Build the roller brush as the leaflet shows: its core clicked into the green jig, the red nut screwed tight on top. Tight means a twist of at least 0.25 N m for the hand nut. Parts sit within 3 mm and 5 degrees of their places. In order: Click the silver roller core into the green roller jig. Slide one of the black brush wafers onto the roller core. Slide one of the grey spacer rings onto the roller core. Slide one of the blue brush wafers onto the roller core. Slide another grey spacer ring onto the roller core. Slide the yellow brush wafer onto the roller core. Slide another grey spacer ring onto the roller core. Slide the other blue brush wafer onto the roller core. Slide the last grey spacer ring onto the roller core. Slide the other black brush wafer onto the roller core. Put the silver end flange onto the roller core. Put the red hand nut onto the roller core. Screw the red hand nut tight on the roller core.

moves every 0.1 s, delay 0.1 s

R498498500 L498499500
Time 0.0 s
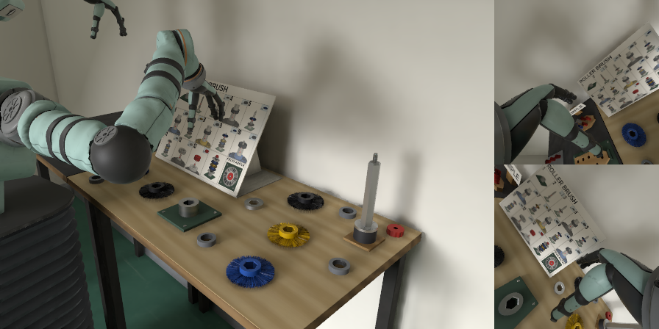C523 R479570481500600500556500583080t513490603i518589604m503589605e455556396 L410526540500600500443500418081t513510603i518411604m503410605e329490553

B499497499
B496490496
R500499498 B492480492
B488470488
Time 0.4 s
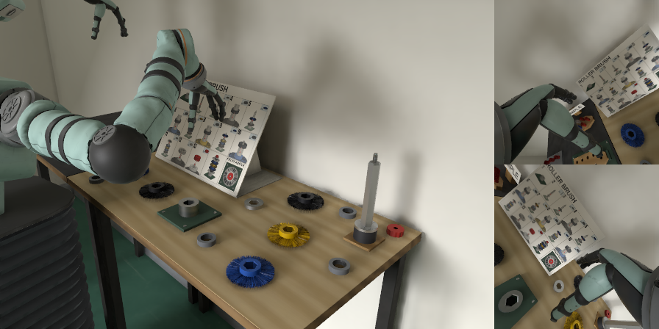C523 R480569479500600499557500582080t513490603i518589604m503589605e455556394 L411526538500600499443499418081t513510603i518411604m503410605e331490552

B484461484
B481453481
B479448479
B477444477
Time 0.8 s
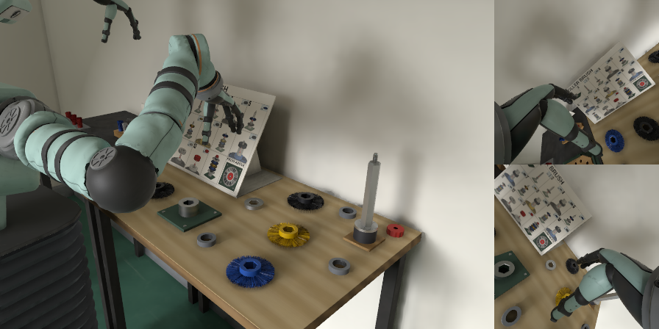C523 R492569454500600500561500579080t513490603i518589604m503589605e462556373 L426526516500600500439500421081t513510603i518411604m503410605e345490537

B476441476
B475440475
L498498499 B476441476
B477443477
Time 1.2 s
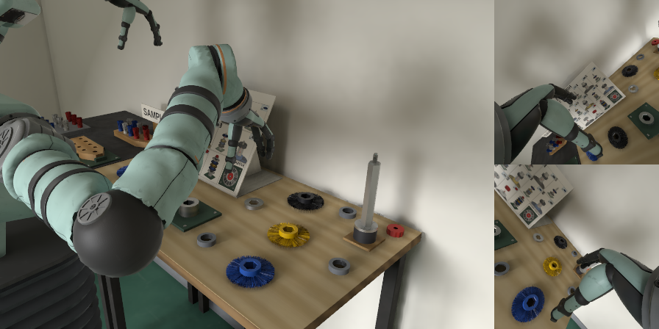C523 R506570418500600500567500574080t513490603i518589604m503589605e469556341 L446526485499600500433500426081t513510603i518411604m503410605e365490513

B479448479
B481454481
B484461484
B488470488
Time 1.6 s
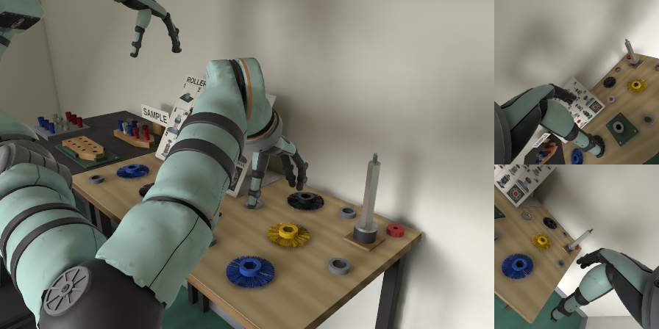C523 R516570387500600500572500570080t513490603i518589604m503589605e475556312 L460526458499600500428500430081t513510603i518411604m503410605e381490490

B492479492
B496490496
hold
hold
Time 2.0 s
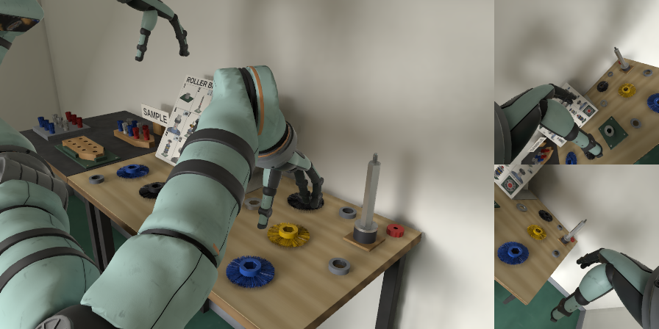C523 R519570377500600500573500568080t513490603i518589604m503589605e476556300 L464526448499600500427500432081t513510603i518411604m503410605e387490481

hold
hold
hold
hold
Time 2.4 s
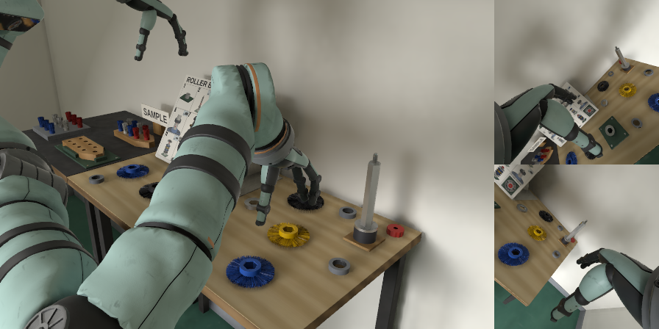C523 R518570378500600500573500568080t513490603i518589604m503589605e476556300 L463526449500600500427500432081t513510603i518411604m503410605e388490480

hold
hold
hold
hold
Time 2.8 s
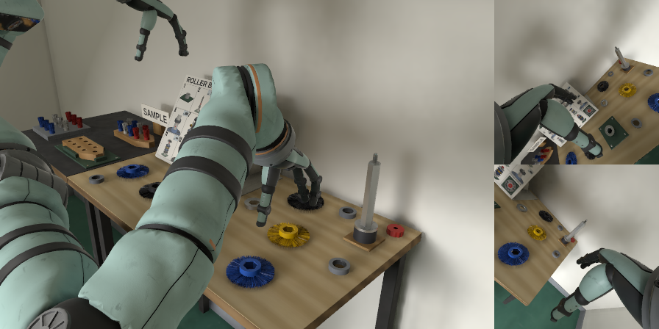C523 R518570378500600500573500568080t513490603i518589604m503589605e476556300 L463526450500600500427500432081t513510603i518411604m503410605e387490480

R499502499 L499502500e500501497
R500509500e501508501 L500510501e497504495
R500515501e501513502 L500515501e497509495
R499514501e501515502 L499513501e497511495
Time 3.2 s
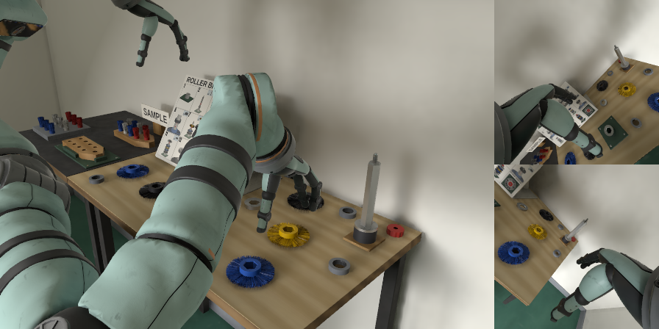C523 R519573378500600500573500568080t513490603i518589604m503589605e476558300 L464529450499600500427500432081t513510603i518411604m503410605e387490479

R497506500e499510501 L497506500e496506494
R496498499e499502500 L495498498e497500495
Le499498497
hold
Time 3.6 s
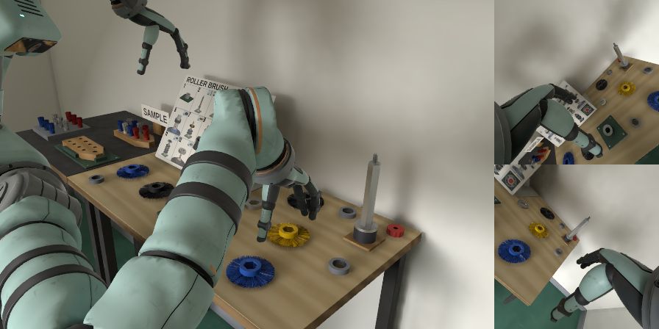C523 R518576378500600500573500568080t513490603i518589604m503589605e476563300 L463532450500600500427500432081t513510603i518411604m503410605e385493477

R499499500 L499500500
hold
Lm500501500
Li498500500m500513500
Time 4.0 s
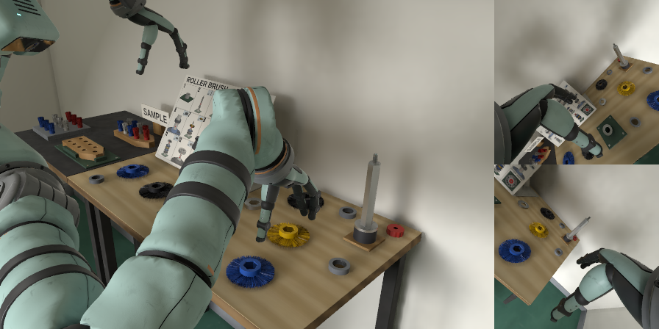C523 R518576378500600500573500568080t513490603i518589604m503589605e476562300 L463532449499600500427500432081t513510603i518411604m503410605e385493477

Li497500500m500540488
Li496500500m501546471
Li497500500m502534461
Lm502514470
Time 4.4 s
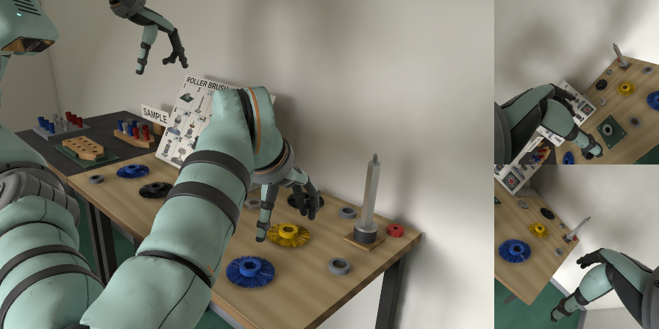C523 R518576378500600500573500568080t513490603i518589604m503589605e476562300 L463532449500600500427500432065t513510603i514411604m504456585e385493477

hold
Lm500501495
hold
Rm500499500
Ri498500500m500487500
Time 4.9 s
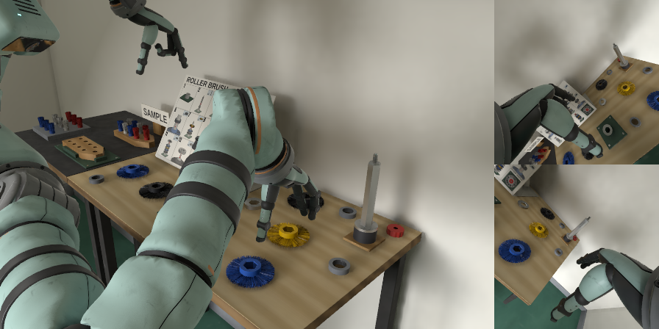C523 R518576378500600500573500568080t513490603i518589604m503589605e476562300 L463532449500600500427500432061t513511603i513411604m505463563e385493477

Ri497500500m500460488
Ri496500500m501454471
Ri497500500m502466461
Rm502486470
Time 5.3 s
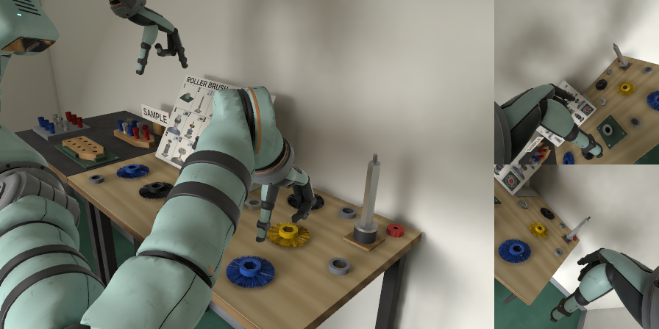C523 R518576378500600500573500568064t513490603i514589604m504544585e476562300 L463532449500600500427500432061t513511603i513411604m505463563e385493477

Rm501496485
hold
hold
hold
R499499502501500500500
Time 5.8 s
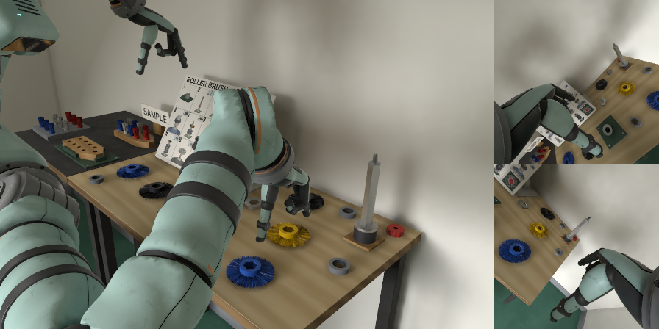C523 R518576378500600500573500568060t513490603i513589604m505537563e476562300 L463532449500600500427500432061t513511603i513411604m505463563e385493477

R499500505502500501500
R500500508503500502500e507506504
R500500512505500503500e511511507
R500501516506500504500e512510508
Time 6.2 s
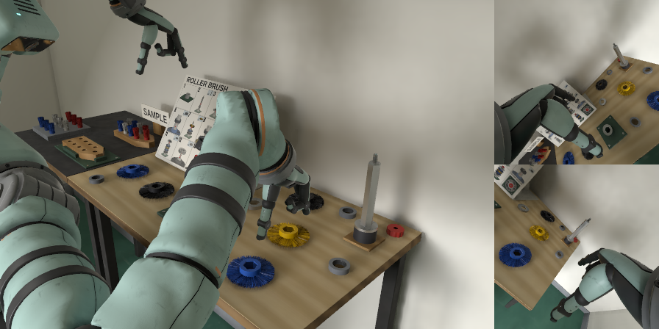C523 R519576381497600504573499568060t513490603i513589604m505537563e477563301 L463532449500600500427500432061t513511603i513411604m505463563e385492477

R500501520507499505500e514510510
R500499524508499506500e517510513
R500498527508499506500e519510516 Le502502500
R500497530508499506500e520510519
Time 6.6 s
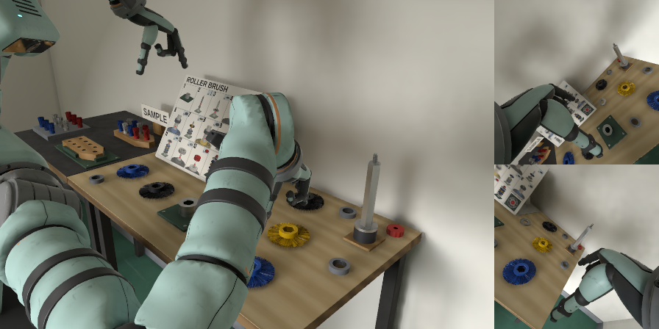C523 R519577391489598514572499569060t513490603i513589604m505537563e483567306 L463532449499600500427500432061t513511603i513411604m505463563e385493477

R498495533508499506500e521507521
R496493535508498507500e522504524
R496491536507498507500e522502525
R495489537506499506500e522500527
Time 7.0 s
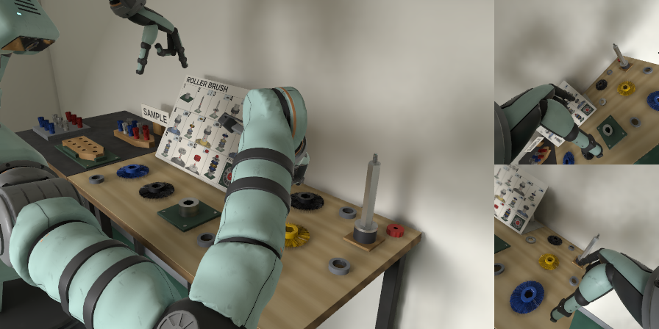C523 R518575406478594524571499571060t513489603i513589604m505537563e493569315 L463532449500600500427500432061t513511603i513411604m505463563e385492477

R495487537506499505500e520495527
R494485535505499505500e518492526
R493483533504500504500e517491527
R493481531503501503500e514486524
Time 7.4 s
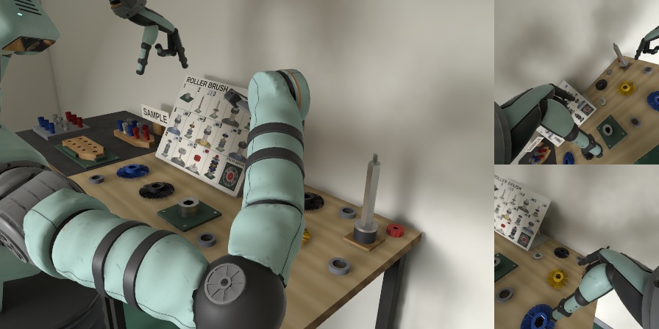C523 R516570422469591529570500572060t513489603i513589604m505537563e501566326 L463532449499600500427500432061t513511603i513411604m505463563e385492477

R493480528503502503500e511482522
R494480525503502502500e509482521
R495480522502503502500e507482518
R496479519502504501500e505481515
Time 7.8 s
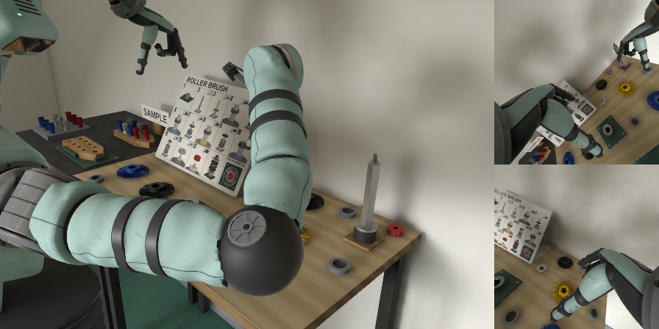C523 R514562434467588533572501570060t513489603i513589604m505537563e506558336 L463532449499600500427500432061t513511603i513411604m505463563e385492477

R497480515502504501500e502481512 Le502501501
R497482512502504500500e500482509
R498483510502504500500e499484507
R498485507502503500500e499487505
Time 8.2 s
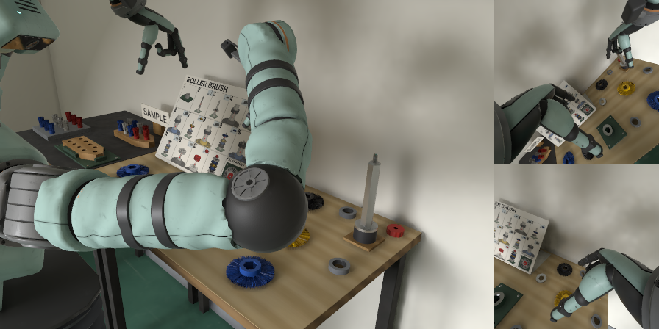C523 R513554441468587536576501565060t513489603i513589604m505537563e507549342 L463532449500600500427500432061t513511603i513411604m505463563e385492477

R499488505501503500500e499490504
R500489504501503500500e499490505
R499492503e500495504
R498494501e500497502
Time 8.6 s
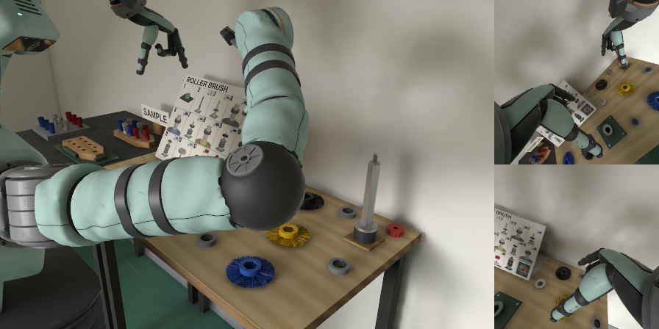C523 R514550443469587539578501562060t513489603i513589604m505537563e507544344 L463532449499600500427500432061t513511603i513411604m505463563e385492477

hold
hold
hold
hold
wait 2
